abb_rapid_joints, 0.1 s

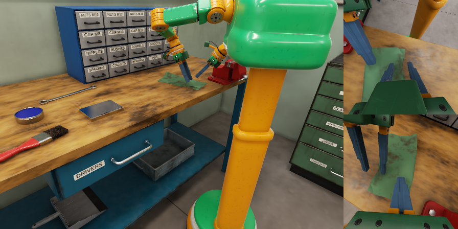R joints 50 -4 -90 89 -146 57 27, 296 191 927, 21 58 -79, 94 -34 0, 0. L joints 35 79 -62 102 -76 72 79, 238 246 925, -23 -42 -88, -91 42 4, 36. Torso joints 898. Camera -830 361 1293, 88 -3 -48, -1 -100 4
T_ROB_R: MoveAbsJ [50.0,-3.9,-90.2,88.6,-146.3,56.6,26.8], vmax, fine, tool0;
T_ROB_R: g_MoveTo 0.0;
T_ROB_L: MoveAbsJ [34.7,78.9,-61.5,102.0,-75.6,72.2,79.0], vmax, fine, tool0;
T_ROB_L: g_MoveTo 35.8;
Set_torso [898.1];

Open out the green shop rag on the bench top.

T_ROB_R: MoveAbsJ [48.4,-4.5,-91.3,84.1,-147.2,52.7,25.2], vmax, fine, tool0;
T_ROB_R: g_MoveTo 0.3;
T_ROB_L: MoveAbsJ [33.4,77.1,-62.8,103.0,-79.0,69.5,81.6], vmax, fine, tool0;
